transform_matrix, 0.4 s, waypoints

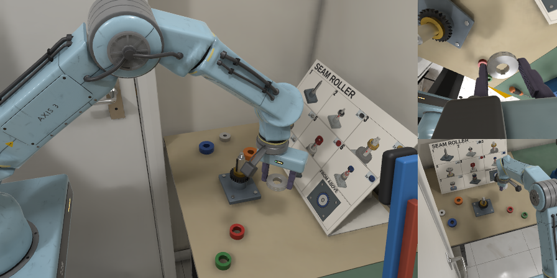R 656 16 136, 0 0 -100, 77 -64 0, 48. Base. Camera 384 -504 668, 20 78 -60, 97 -24 0
matrix: 0.643 0.766 -0.003 0.656 0.766 -0.643 -0.004 0.016 -0.005 0.000 -1.000 0.136; gripper: 0.048
base: 0.000 0.000 0.000

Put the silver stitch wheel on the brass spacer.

matrix: 0.913 0.407 -0.002 0.642 0.407 -0.913 0.002 0.077 -0.001 -0.003 -1.000 0.155; gripper: 0.038
